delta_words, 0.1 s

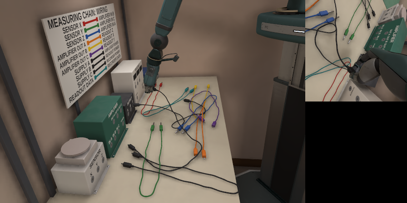R -41 426 1015, -4 79 61, -49 52 -70, 8, tips 14 34 123, 19 57 125, 8 57 124. Base. Camera 567, -4 44 90, 100 9 0

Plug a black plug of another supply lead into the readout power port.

R left 6 down 28 away 56 tipaway 3 ccw 7 tipright 5 close 8t507534483i500478490m498486493 B500500500
